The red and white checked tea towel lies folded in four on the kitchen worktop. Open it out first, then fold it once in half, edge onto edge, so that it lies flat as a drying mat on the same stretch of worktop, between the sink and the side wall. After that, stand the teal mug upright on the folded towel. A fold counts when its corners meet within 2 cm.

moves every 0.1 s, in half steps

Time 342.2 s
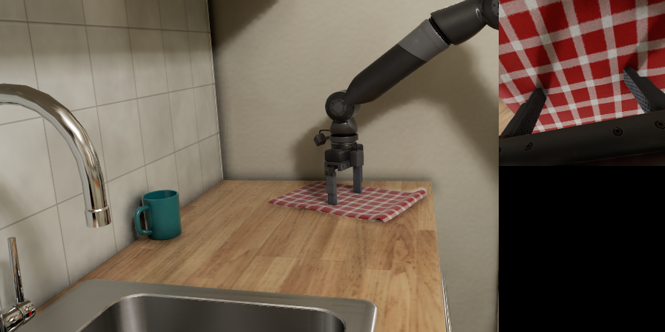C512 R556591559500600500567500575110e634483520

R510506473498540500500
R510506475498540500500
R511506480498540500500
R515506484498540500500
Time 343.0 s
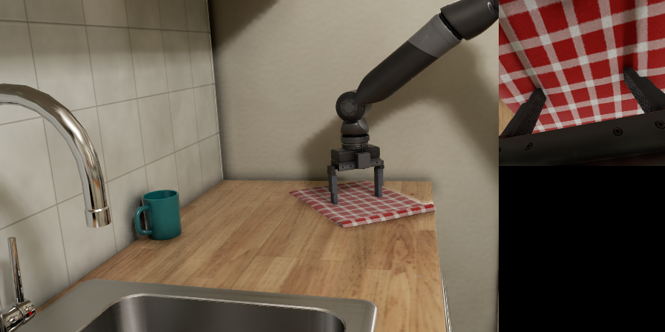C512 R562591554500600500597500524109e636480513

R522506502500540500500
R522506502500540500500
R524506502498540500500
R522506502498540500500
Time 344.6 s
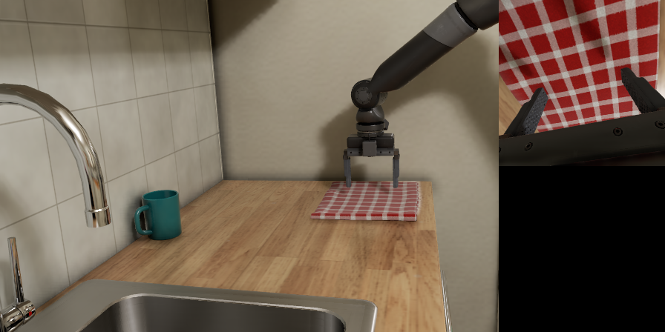C512 R573585561501600503595500468104e643476509

R527492585515500494460
R530496590517500495460
R530498592517498493460
R527496585517498495463
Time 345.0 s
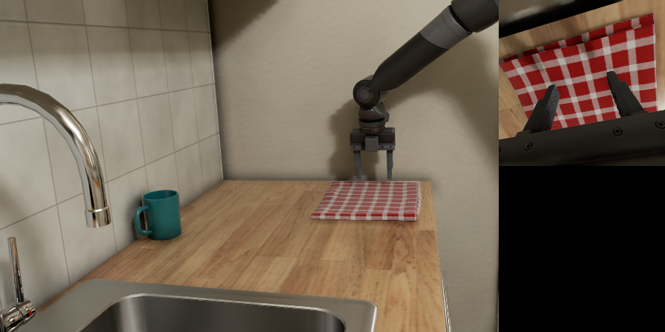C512 R580584582506598516595500469063e641478512

R518498554
R507500519504500499500
R500500502
hold
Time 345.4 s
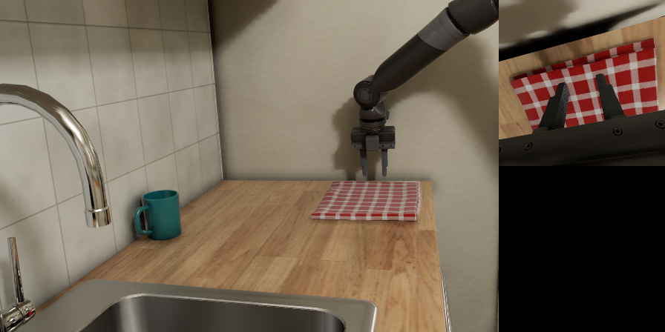C512 R581584586507598519595500469040e640478514

R500502500
R498516502
R496532501
R498534502
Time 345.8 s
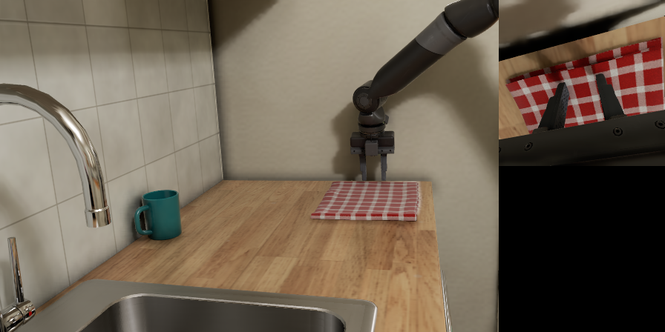C512 R581587587507598520595500469040e638479514

R500526500
R500514500
hold
hold
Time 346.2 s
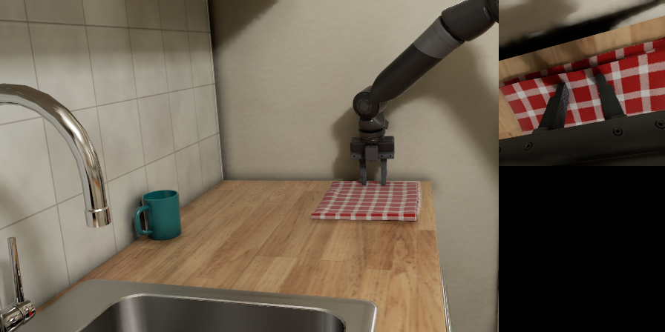C512 R581591587507598520595500469040e636481515

hold
R500502500
hold
hold
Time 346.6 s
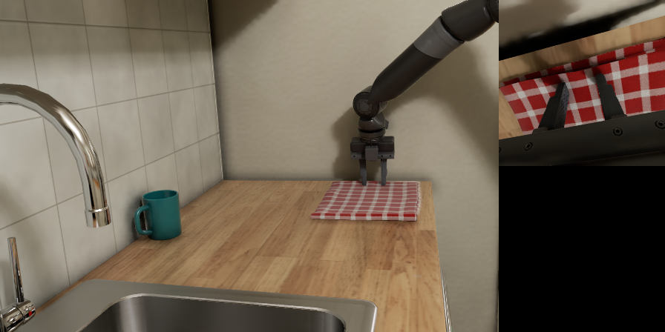C512 R581591587507598520595500469040e636481515

hold
R500504500500500500490
hold
hold
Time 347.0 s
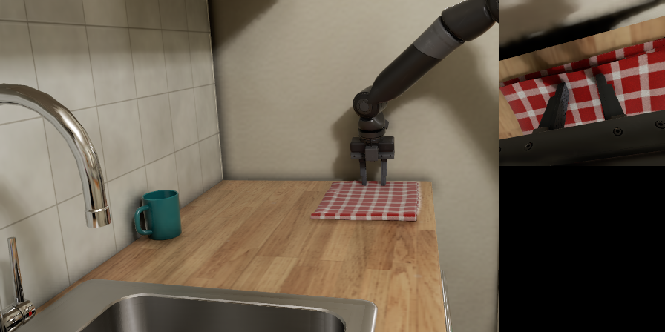C512 R581591587507598520595500469038e636481515

hold
hold
hold
R500502500500500500490
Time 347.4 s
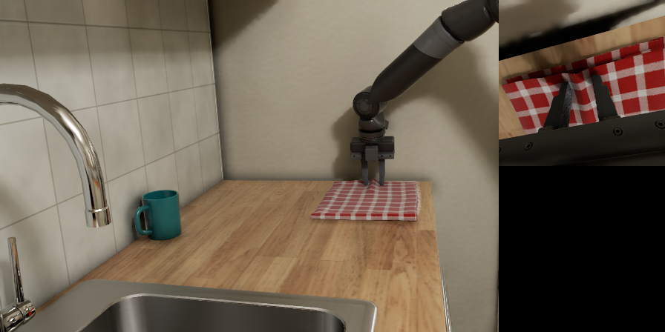C512 R581591587507598520595500469026e636481515

hold
R500504500500500500497
hold
R500502500500500500490
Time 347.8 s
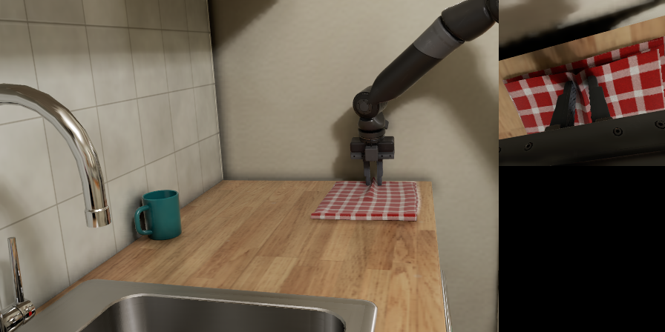C512 R581591587506598520595500469015e636481515

hold
hold
hold
R500504500500500500495
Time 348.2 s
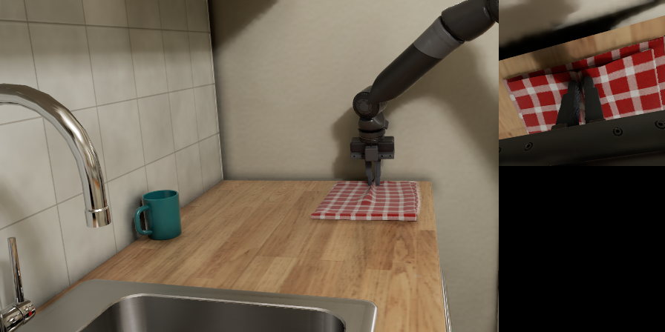C512 R580591587506598520595500469005e636481515

R500504500500500500495
hold
hold
hold
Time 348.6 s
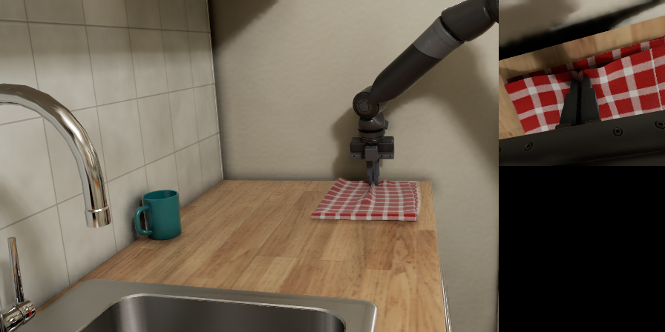C512 R580591587506598520595500469003e636481515

hold
hold
hold
hold
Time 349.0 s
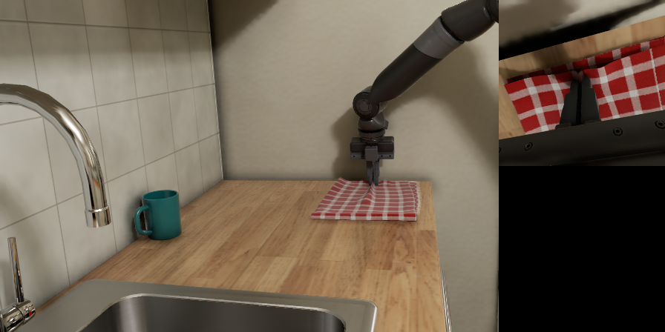C512 R580591587506598520595500469003e636481515

hold
hold
hold
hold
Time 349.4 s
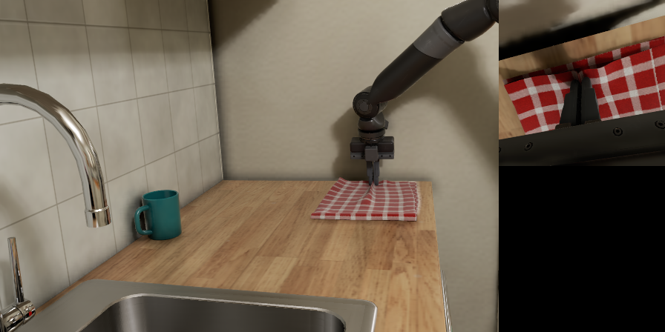C512 R580591587506598520595500469003e636481515

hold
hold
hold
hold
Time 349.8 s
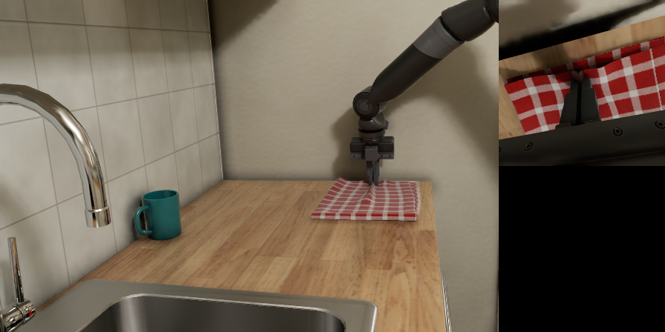C512 R580591587506598520595500469003e636481515

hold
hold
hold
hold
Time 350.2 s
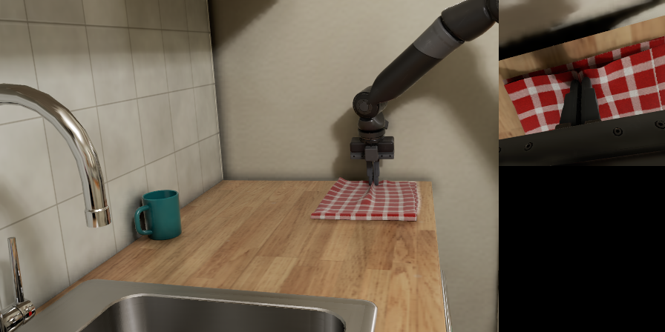C512 R580591587506598520595500469003e636481515

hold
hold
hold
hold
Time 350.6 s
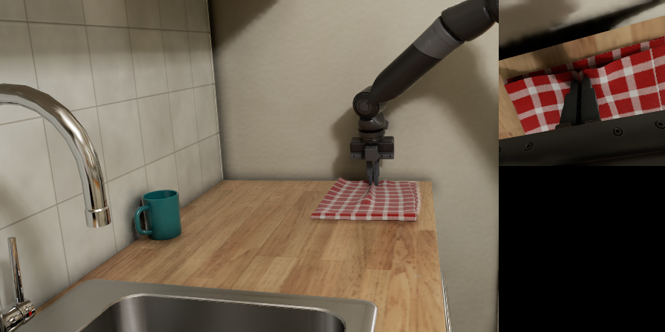C512 R580591587506598520595500469003e636481515

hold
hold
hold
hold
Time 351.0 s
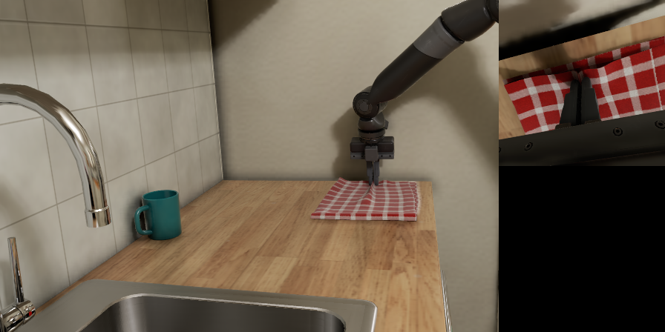C512 R580591587506598520595500469003e636481515

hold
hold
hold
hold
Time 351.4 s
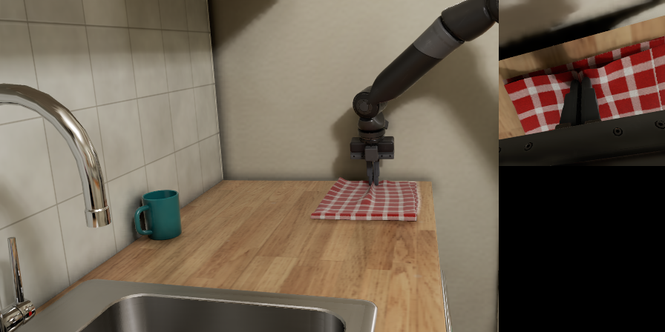C512 R580591587506598520595500469003e636481515

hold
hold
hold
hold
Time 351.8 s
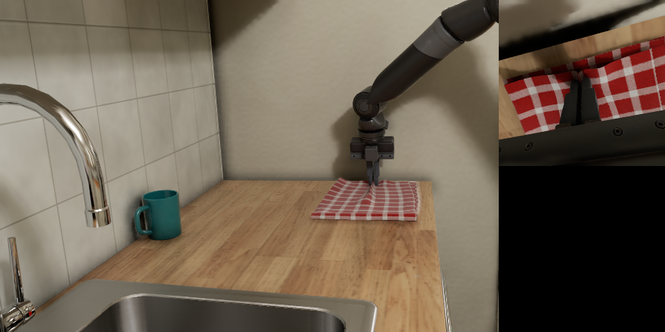C512 R580591587506598520595500469003e636481515

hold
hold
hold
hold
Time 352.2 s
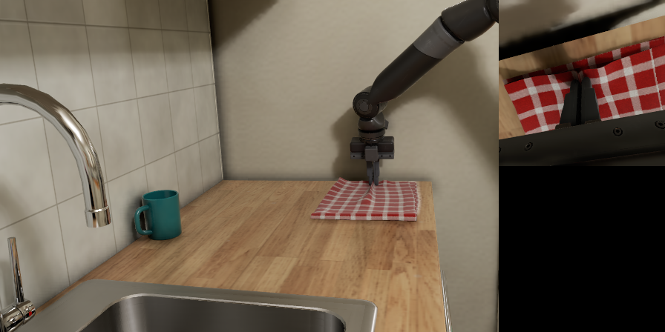C512 R580591587506598520595500469003e636481515

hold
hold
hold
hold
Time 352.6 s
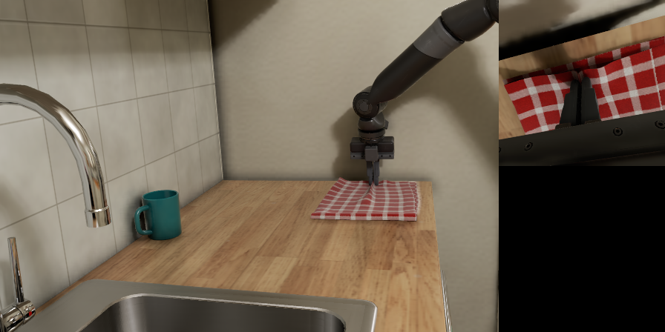C512 R580591587506598520595500469003e636481515

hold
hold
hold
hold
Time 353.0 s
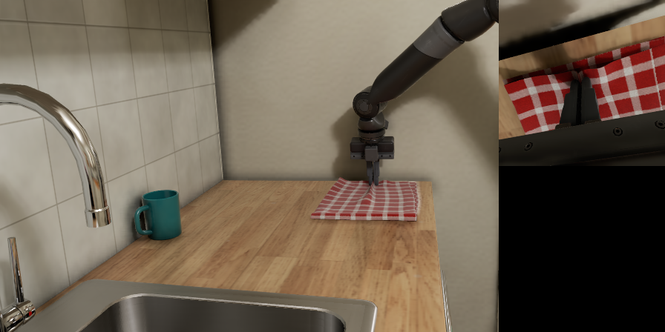C512 R580591587506598520595500469003e636481515

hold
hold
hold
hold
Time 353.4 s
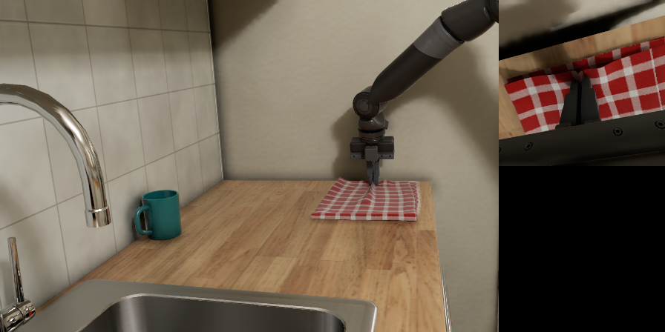C512 R580591587506598520595500469003e636481515

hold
R498486498
R497468495
R494458497
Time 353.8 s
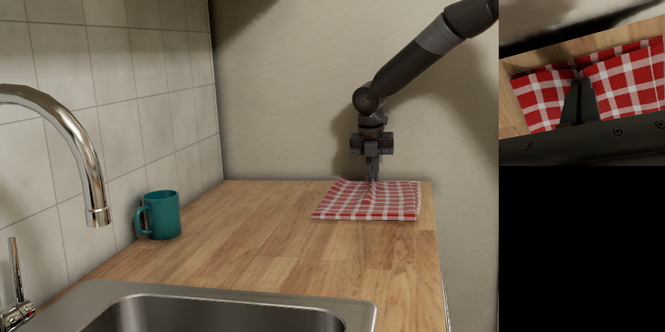C512 R580587586506598520595500469003e638480514

R496460497
R498474498
hold
hold
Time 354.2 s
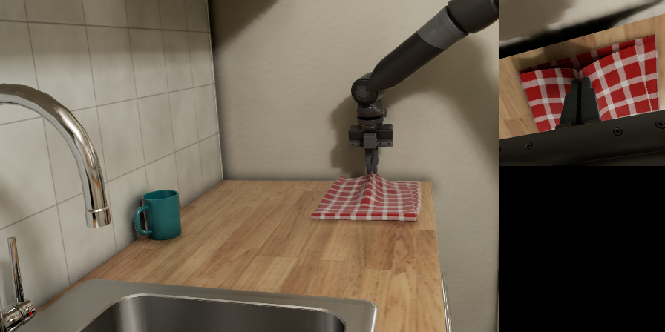C512 R580582586506598520595500469003e640478513

hold
hold
hold
R481458507
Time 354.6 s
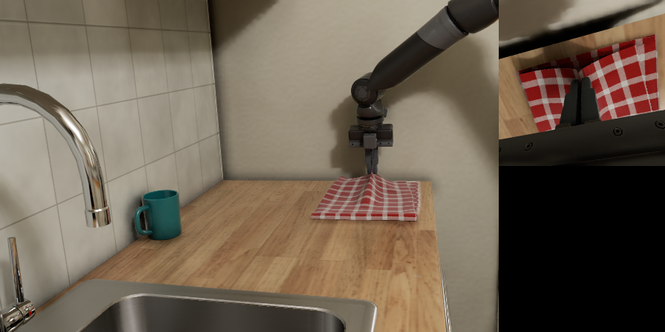C512 R579582586507598519595500469003e640478513

R464416512
R455396513502502502500
R456400509504502503500
R453400502505502505500
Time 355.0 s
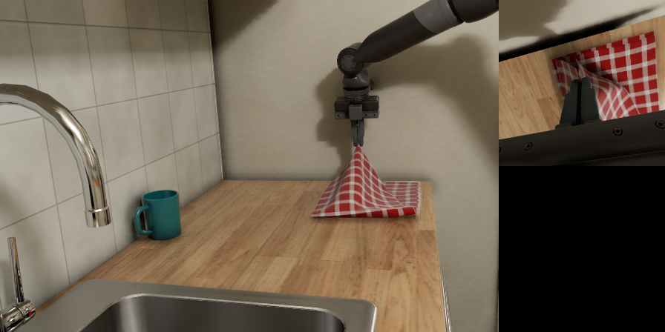C512 R570561588505598521595502468003e640478513

R452398498507502507500
R451400490510502512500
R449404480512502516500
R447408467511500518500
